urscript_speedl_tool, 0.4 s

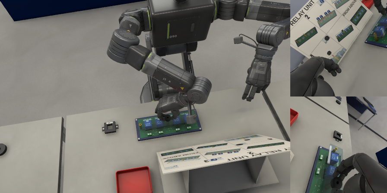R 26 850 432, 0 100 -1, -98 1 18, 19, tips 12 28 124, 24 62 125, 6 63 125, -10 43 56, -22 42 51. L 349 802 523, -1 100 -1, 29 1 96, 67, tips 15 -6 124, 24 -88 125, 7 -88 126, -10 -40 66, -21 -39 60. Base. Camera 923, -7 84 53, 100 8 0

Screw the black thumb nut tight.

speedl(in_tool([-0.001, 0.001, 0.000, 0.00, -0.01, 0.21]), a=5) # right
rq_move(244) # right
set_thumb([0.000, 0.000, 0.000]) # right
set_index([0.000, 0.000, 0.000]) # right
set_middle([0.000, 0.000, 0.000]) # right
set_ring([0.000, 0.000, 0.000]) # right
set_little([0.000, 0.000, 0.000]) # right
speedl(in_tool([0.001, 0.000, 0.000, 0.00, 0.00, 0.00]), a=5) # left
rq_move(76) # left
set_thumb([0.000, 0.000, 0.000]) # left
set_index([0.000, 0.000, 0.000]) # left
set_middle([0.000, 0.000, 0.000]) # left
set_ring([0.000, 0.000, 0.000]) # left
set_little([0.000, 0.000, 0.000]) # left
set_base([0.000, 0.000, 0.000])
